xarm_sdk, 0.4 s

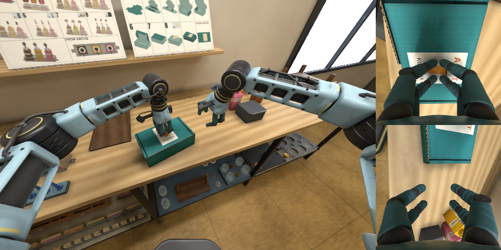R 552 -85 152, 31 24 -92, 76 52 39, 45, tips 19 -31 131, 19 31 131, -19 31 131, -19 -31 131. L 528 107 89, 3 1 -100, 84 55 3, 3, tips 18 10 131, 19 -9 131, -19 -10 131, -19 10 131. Base. Head 0 43. Camera 135 -1 495, 73 0 -68, 0 -100 0
right.set_servo_cartesian([552.3, -84.7, 152.0, 157.0, -1.0, 124.5])
right.set_gripper_position(346)
right.move_thumb(18.6, -30.9, 131.0)
right.move_index(18.6, 30.7, 131.2)
right.move_middle(-18.6, 30.8, 131.3)
right.move_ring(-18.6, -31.2, 130.7)
left.set_servo_cartesian([527.7, 106.7, 88.8, 178.4, 0.4, 123.2])
left.set_gripper_position(24)
left.move_thumb(18.5, 9.9, 130.6)
left.move_index(18.6, -9.5, 130.6)
left.move_middle(-18.6, -9.8, 130.8)
left.move_ring(-18.6, 10.2, 130.8)
base.move(0.0, 0.0, 0.0)
head.move(-0.1, 43.0)

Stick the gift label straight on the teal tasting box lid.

right.set_servo_cartesian([554.6, -85.3, 150.1, 157.1, -0.8, 124.4])
right.set_gripper_position(345)
right.move_thumb(18.6, -30.7, 131.1)
right.move_index(18.6, 30.9, 131.2)
right.move_middle(-18.6, 31.0, 131.4)
right.move_ring(-18.6, -31.5, 130.8)
left.set_servo_cartesian([498.3, 87.3, 91.7, 178.9, 0.1, 123.2])
left.set_gripper_position(31)
left.move_thumb(18.5, 9.5, 130.7)
left.move_index(18.6, -9.7, 131.1)
left.move_middle(-18.6, -10.3, 131.0)
left.move_ring(-18.6, 9.7, 131.0)
base.move(-0.1, 0.0, 0.0)
